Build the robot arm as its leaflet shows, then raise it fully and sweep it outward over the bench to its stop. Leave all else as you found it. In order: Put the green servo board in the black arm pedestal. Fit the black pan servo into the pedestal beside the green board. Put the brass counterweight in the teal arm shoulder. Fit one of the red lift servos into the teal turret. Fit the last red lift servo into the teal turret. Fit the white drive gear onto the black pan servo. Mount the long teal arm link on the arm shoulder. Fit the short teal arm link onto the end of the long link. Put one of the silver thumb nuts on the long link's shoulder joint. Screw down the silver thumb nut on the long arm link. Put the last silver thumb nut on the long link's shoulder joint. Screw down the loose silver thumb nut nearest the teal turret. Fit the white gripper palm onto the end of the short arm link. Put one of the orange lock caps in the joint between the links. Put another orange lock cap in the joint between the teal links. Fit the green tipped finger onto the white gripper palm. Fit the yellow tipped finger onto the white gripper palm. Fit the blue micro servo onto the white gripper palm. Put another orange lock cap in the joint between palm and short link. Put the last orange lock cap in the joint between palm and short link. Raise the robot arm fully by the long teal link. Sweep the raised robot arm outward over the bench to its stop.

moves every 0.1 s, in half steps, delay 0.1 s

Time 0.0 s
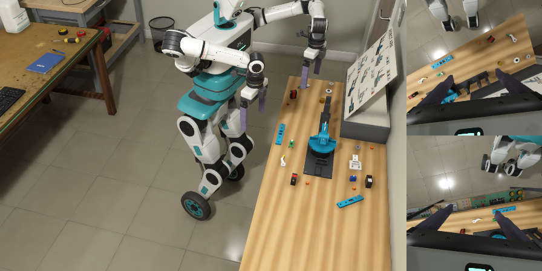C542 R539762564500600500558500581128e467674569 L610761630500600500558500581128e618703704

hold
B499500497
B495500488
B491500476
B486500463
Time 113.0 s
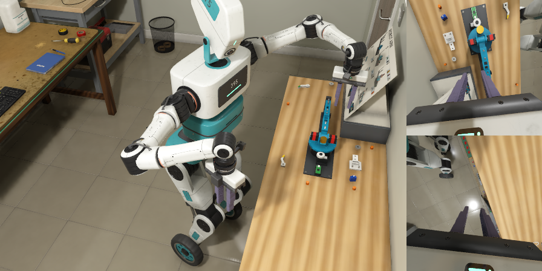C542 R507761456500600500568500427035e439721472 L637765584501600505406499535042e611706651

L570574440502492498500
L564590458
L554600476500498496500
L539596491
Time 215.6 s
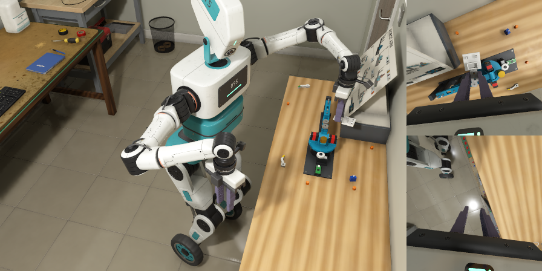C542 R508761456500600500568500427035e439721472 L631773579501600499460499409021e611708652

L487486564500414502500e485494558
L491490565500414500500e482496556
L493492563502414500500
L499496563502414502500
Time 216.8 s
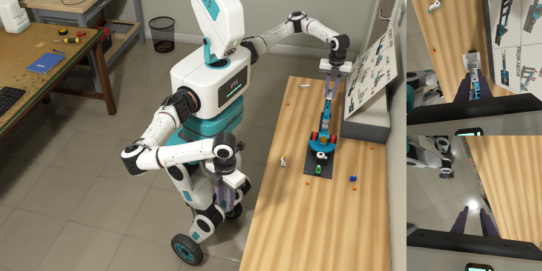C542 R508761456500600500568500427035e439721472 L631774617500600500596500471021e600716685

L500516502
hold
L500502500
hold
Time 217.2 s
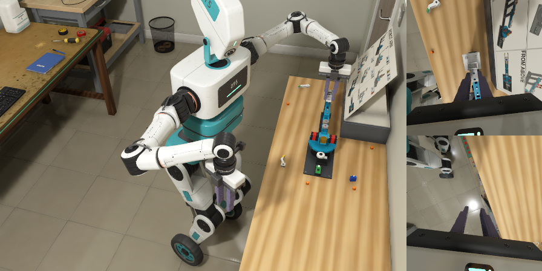C542 R507761456500600500568500427035e439721472 L631778618501600500596500471021e600717686

hold
L500502500
L502504500502498500500
L500508502
L498510500
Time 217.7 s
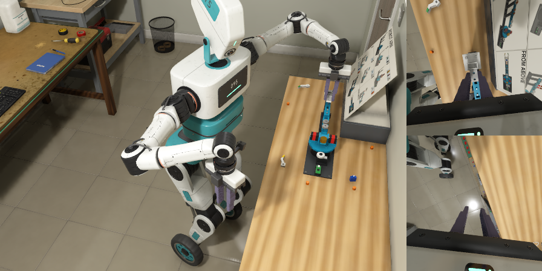C542 R507761456500600500568500427035e439721472 L631778618501600501596500472021e600717685

L500510500
L500510500
hold
hold
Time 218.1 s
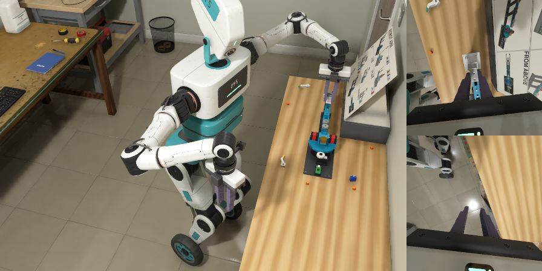C542 R508761456500600500568500427035e439721472 L631781618501600501596500472021e600717685

hold
L500504500
L500510500
L500514500
L500516500
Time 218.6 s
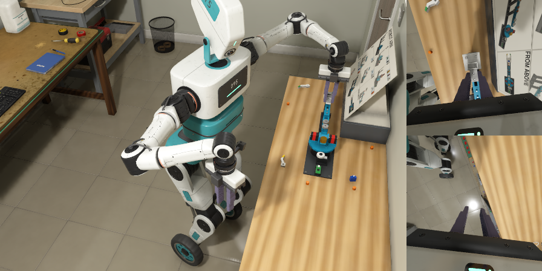C542 R507761456500600500568500427035e439721472 L631782618501600501596500472021e600718686

L500514500
L500512500
hold
hold
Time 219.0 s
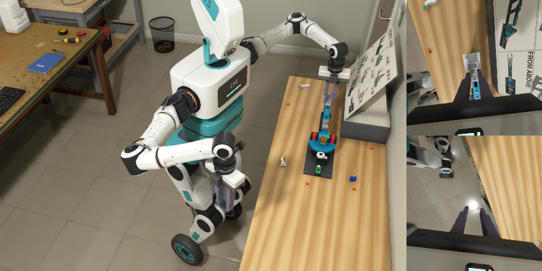C542 R507761456500600500568499427035e439721472 L631783618501600501596500472021e600718686

L500506500
L500500500
L500498498
hold
L500498498
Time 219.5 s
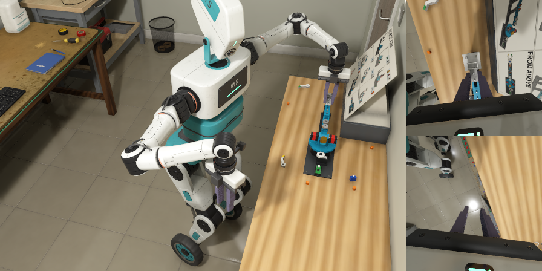C542 R507761456500600500568500427035e439721472 L632783618500600501596500472021e600718686

hold
hold
L500498498500500500515
L500498498500500500514
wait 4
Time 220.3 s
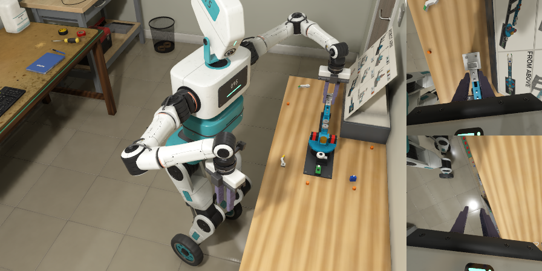C542 R507761456500600500568500427035e439721472 L631783618501600501596500472035e600718685

L500492502
L500480500
L497470488500502500500
L495462470502504500500
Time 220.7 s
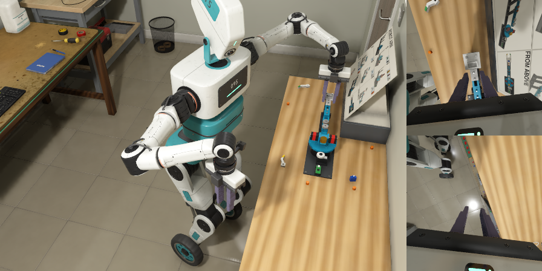C542 R508761456500600500568500427035e439721472 L631781618501600501596500472035e600717685

L496470446510514497500
L498488416517530492500
L506504395523540489500e541448366
L516514390523542487500e532458355
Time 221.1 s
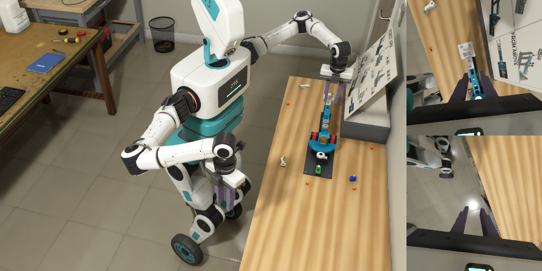C542 R507761456500600500568500427035e439721472 L631775606504600508592500460035e606710672

L530524394520540486500e520478361
L547534402518540484500
L564540410516540482500
L577544421514540480500
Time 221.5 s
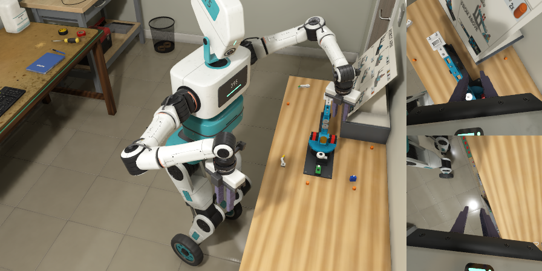C542 R507761456500600500568500427035e439721472 L637779583518596522575501434035e611705641

L589548437514538478500
L599554454512536479500
L595558471508528483500
L579556489503516490500
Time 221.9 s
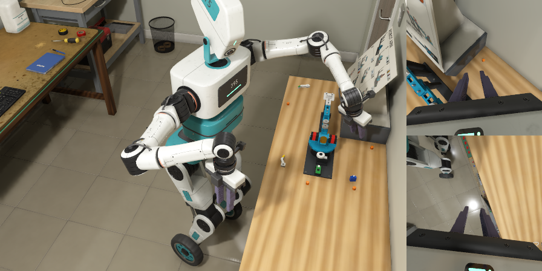C542 R507761456500600500568500427035e439721472 L656790569537590525554501416035e611712622

L559548501
L537540506
L521528508498502498500
L513516507
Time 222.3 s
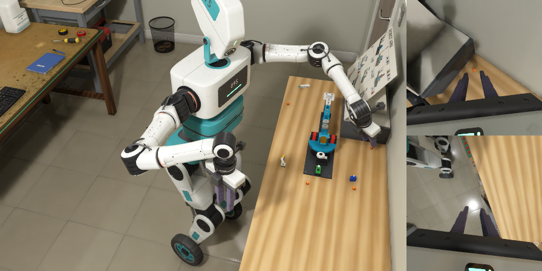C542 R508761456500600500568500427035e439721472 L668801567542588524548501412035e611720617

L509508505
hold
hold
hold
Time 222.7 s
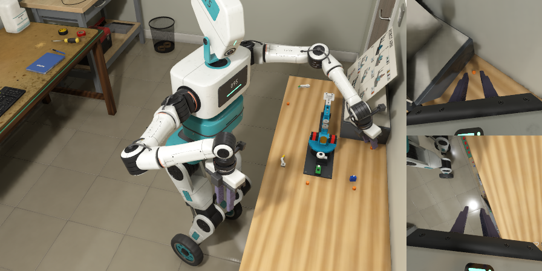C542 R507761456500600500568500427035e439721472 L670803568543588523547500412035e611721618

L504512504
L509524505
L511528507
L511524505
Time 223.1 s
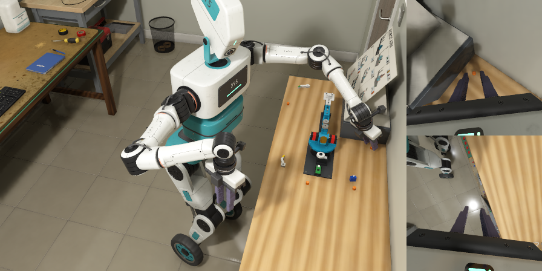C542 R507761456500600500568500427035e439721472 L671807569543588523547500412035e611723618

L509518505
L504512504
L504504502
hold
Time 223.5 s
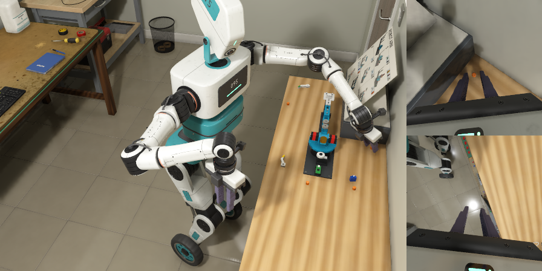C542 R507761456500600500568500427035e439721472 L673810570543588523547500412035e611725617

hold
hold
L500500500500500500465
hold
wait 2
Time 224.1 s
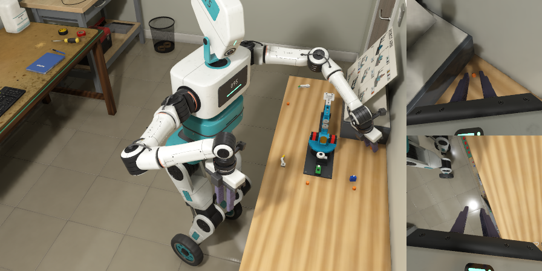C542 R507761456500600500568500427035e439721472 L673810570543588523547500412021e611726617

hold
hold
L498496498
L492488497
L489482495
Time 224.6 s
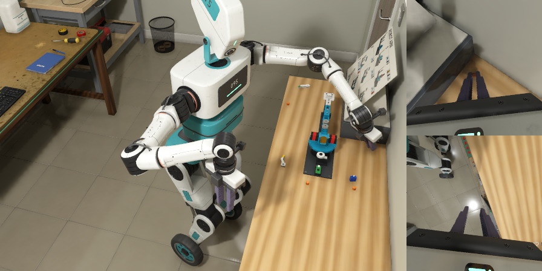C542 R508761456500600500568500427035e439721472 L672809569543588523547500412012e611725617

L494484497
L496492498
hold
hold
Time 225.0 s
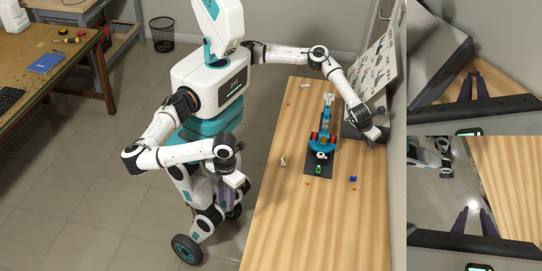C542 R507761456500600500568500427035e439721472 L671807569543588523547500412012e611723618

hold
L495490494
L491480489
L481480474e492484479
L471488461
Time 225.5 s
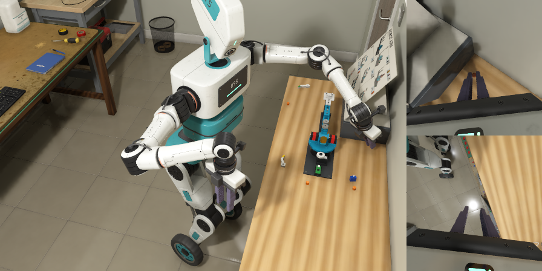C542 R508761456500600500568500427035e439721472 L670804568543587523547500412012e611722617

L466498452
L462508446
L462514450
L469518455
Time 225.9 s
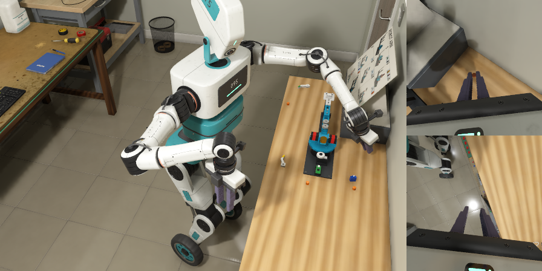C542 R507761456500600500568500427035e439721472 L663804558543588523547500412012e608722609

L476518467
L483516476
L493512489
L498510496
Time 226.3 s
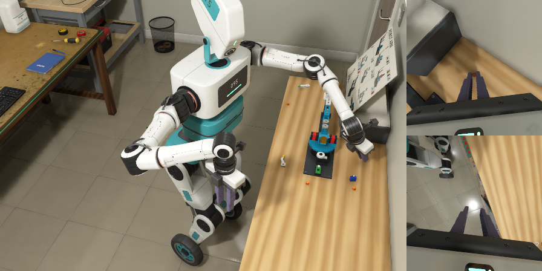C542 R507761456500600500568500427035e439721472 L658807550543587523547500412012e605725602

L500508502
L500508500
L500508500
L500508500
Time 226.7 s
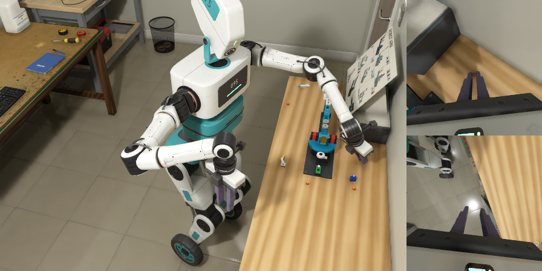C542 R508761456500600500568500427035e439721472 L657809550543588523547500412012e604726601

hold
hold
L500502500500500500518
hold
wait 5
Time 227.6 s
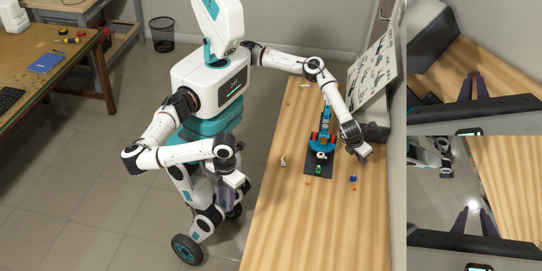C542 R507761456500600500568500427035e439721472 L657810549543587523547500412012e604727601

hold
hold
hold
L498494498
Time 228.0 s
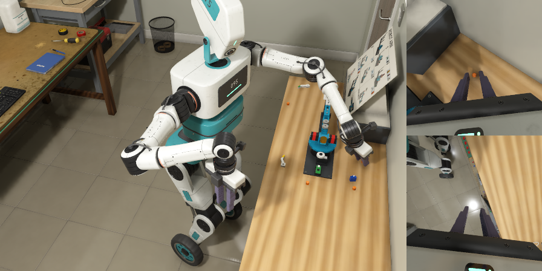C542 R507761456500600500568500427035e439721472 L657810549543587523547500412030e604727601

L491482495
L479470488500504502500
L464464482498512504500
L449466474497532508500
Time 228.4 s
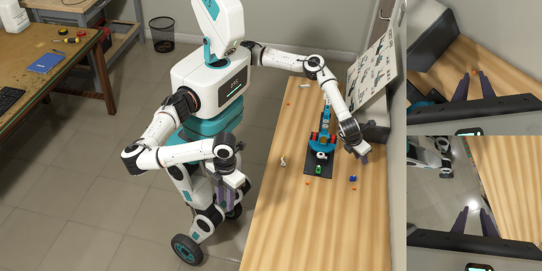C542 R507761456500600500568500427035e439721472 L654806548543588521545500411030e604725601

L434470465496558515500
L421474459496576521500
L412476454501582524500
L406480452503584524500
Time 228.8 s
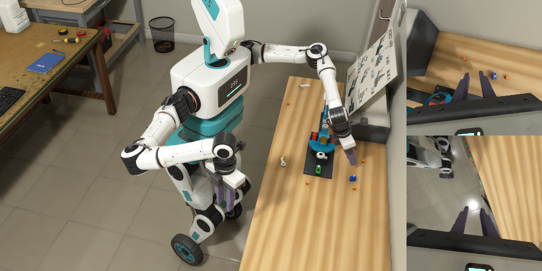C542 R508761456500600500568500427035e439721472 L639799539537593500501500400030e608717610

L398486455507582523500
L397490459511582523500
L399494461512582521500
L406496467514582519500
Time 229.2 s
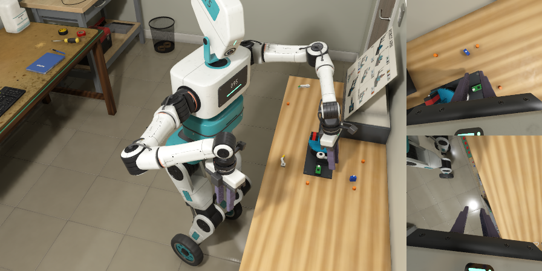C542 R507761456500600500568500427035e439721472 L617796529517598489442501419030e608716612

L412500472518582516500
L422506473517574512500
L435516475515562508500
L454522481510542503500
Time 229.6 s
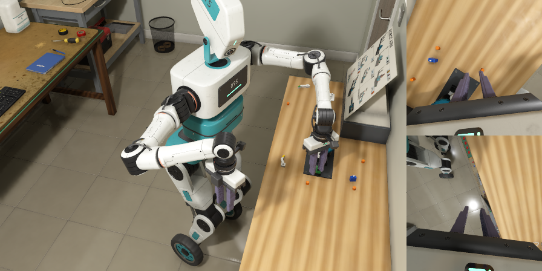C542 R507761456500600500568500427035e439721472 L599797523501600497407500464030e604719601

L473528489504518502500
L487526493
L496520498500500500500
L500510500
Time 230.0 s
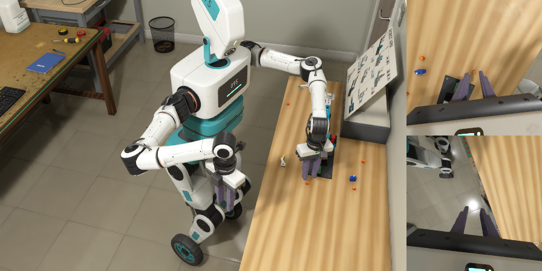C542 R508761456500600500568500427035e439721472 L593802520500600500403500477030e600723595

L500504500
hold
hold
hold
L500512500
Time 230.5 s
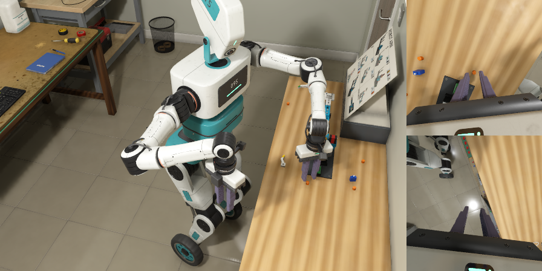C542 R507761456500600500568500427035e439721472 L593803520500600500403500477030e600724594

L500526502e500508500
L500534502e498508496
L500530502e500514498
L500520500e500510498
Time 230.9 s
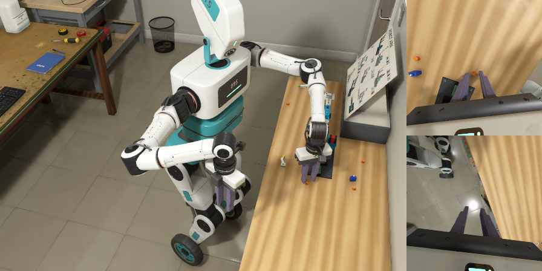C542 R507762456500600500568500427035e439722472 L593808521500600500403500477030e599725594

L502512500
L500506498
hold
L500500500
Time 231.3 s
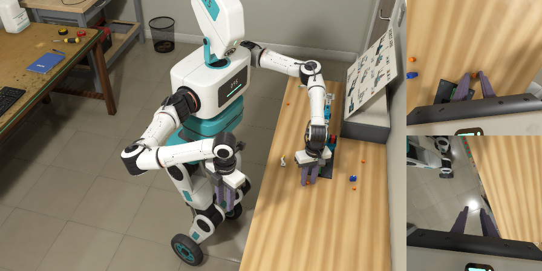C542 R507761456500600500568500427035e439721472 L593811521500600500403500477030e599727594

hold
L502500500500500500470
hold
hold
hold
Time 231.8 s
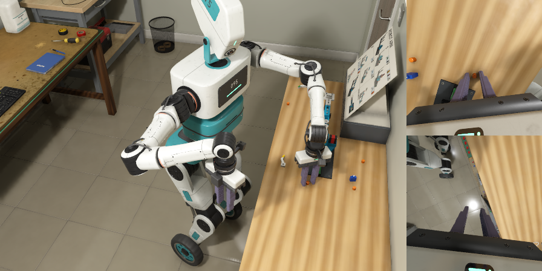C542 R507761456500600500568500427035e439721472 L594811521500600500403500477030e599727594

hold
hold
L500498500
L498488500
L498476500
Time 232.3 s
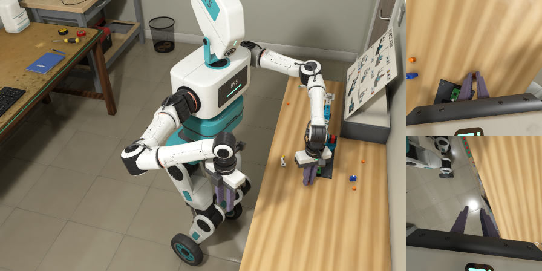C542 R507761456500600500568500427035e439721472 L593811521500600500403500477012e599727594

L500470500
L500470502
L500476500
L500484500
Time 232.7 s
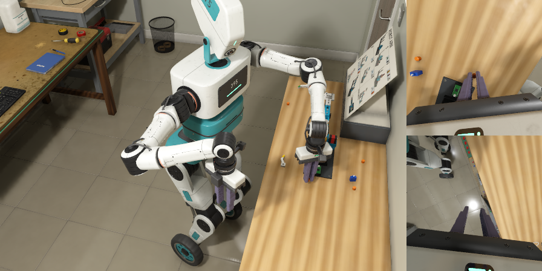C542 R507761456500600500568500427035e439721472 L593805521500600500403500477012e600724594

L498492500
hold
L500500500
hold
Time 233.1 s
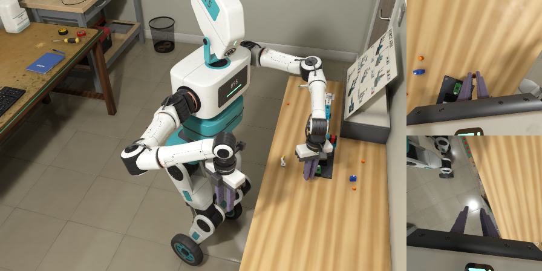C542 R507761456500600500568500427035e439721472 L593803521500600500403500477012e600722595

L500500502
L500488502
L502472504
L508456513
L513446529500504500500
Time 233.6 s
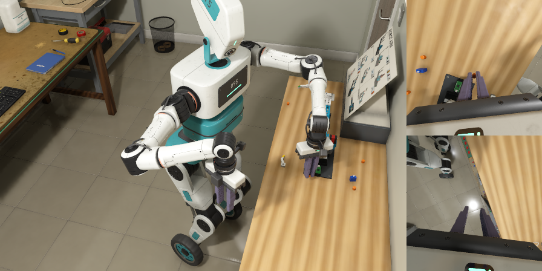C542 R507761456500600500568500427035e439721472 L593799521500600500403500477012e600721595

L524440552500510500500
L533438575500516500500
L536446588502520502500
L539456594502522502500
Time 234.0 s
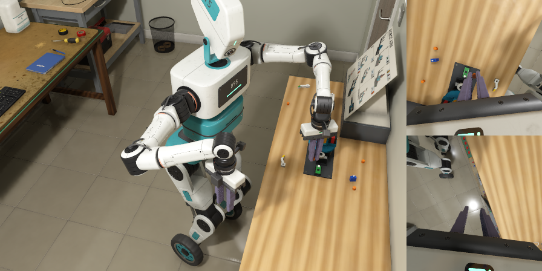C542 R507761456500600500568500427035e439721472 L599786534501600499401501486012e606714607

L541466598502520502500
L544472600502520500500
L546476601504520500500
L546478603504518502500
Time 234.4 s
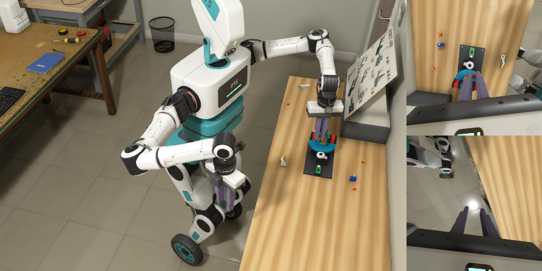C542 R508761456500600500568500427035e439721472 L608778556501600499400501502012e612710629

L546484603502518502500e501500600
L544490604502520500500
L542496604502522500500
L540500602502522500500
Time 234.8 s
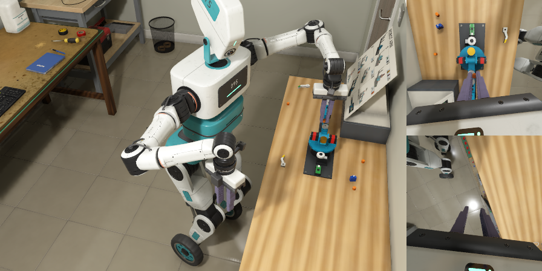C542 R507761456500600500568500427035e439721472 L617775578500600500401500516012e612711651

L536504586502518500500
L530506567502512500500
L521512544502506500500
L513518525
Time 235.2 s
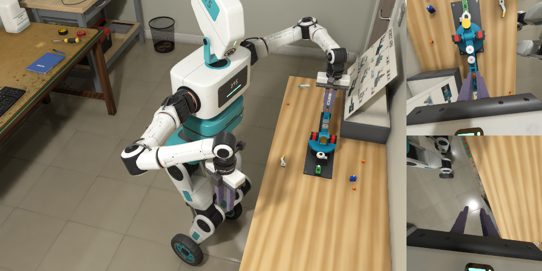C542 R507761456500600500568500427035e439721472 L624776596500600500404500528012e609716668

L505518511
L500514504
hold
hold
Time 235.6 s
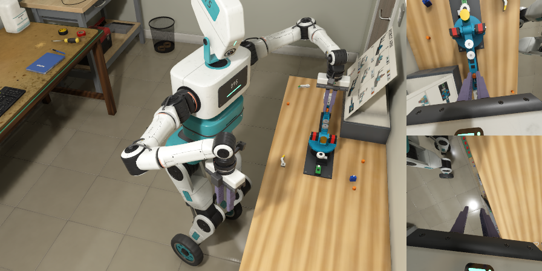C542 R507761456500600500568500427035e439721472 L625779598500600500404500528012e608718671

hold
L502502500
L502506500
L502510500
L502512498
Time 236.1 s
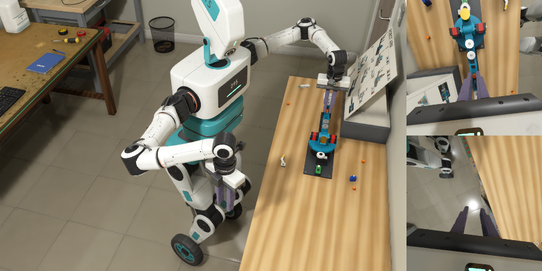C542 R507761456500600500568500427035e439721472 L625780598500600500404500528012e608718671

L500512498
L498510500
hold
hold
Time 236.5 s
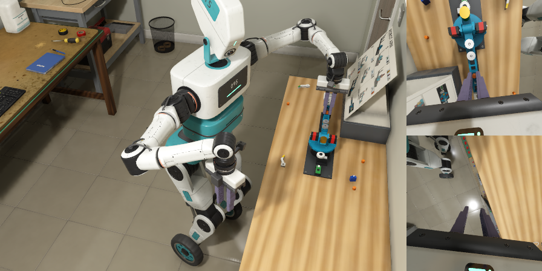C542 R507761456500600500568500427035e439721472 L625782598501600500404500528012e608719671

L500502500
L500504500
L500508500
L500512502
L500516502
L500518500e500498500
hold
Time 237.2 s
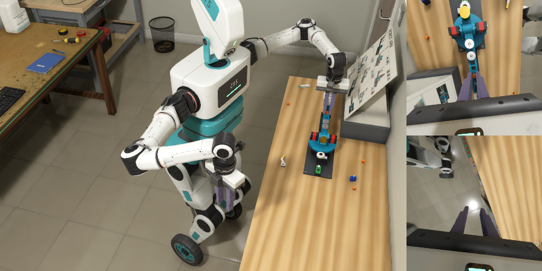C542 R507761456500600500568499427035e439721472 L626783598501600500404501528012e608719671

hold
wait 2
L500510500
L500502500
L500500500
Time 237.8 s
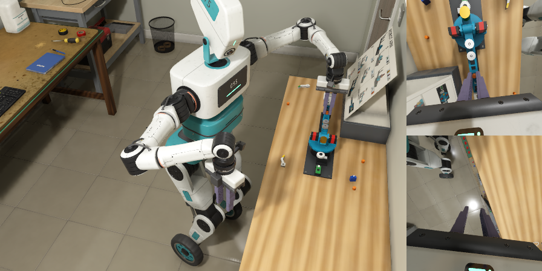C542 R507761456500600500568500427035e439721472 L626783598501600500404501528012e608718671

hold
hold
L500498500500500500515
L500498500500500500513
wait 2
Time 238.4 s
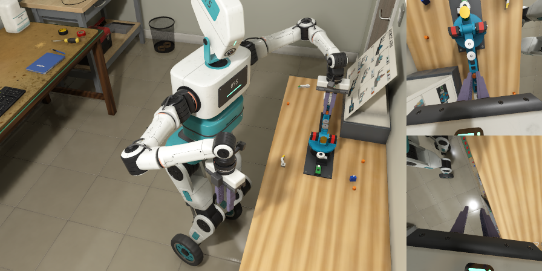C542 R508761456500600500568500427035e439721472 L626783598500600500404500528012e608718671

hold
hold
L500496500
L500486500
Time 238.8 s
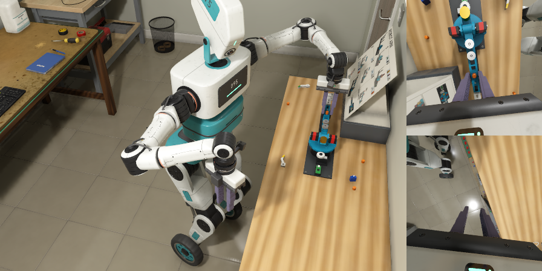C542 R508761456500600500568500427035e439721472 L626782598500600500404500528025e608718671

L500474500
L500466500
L500466500
L500470500
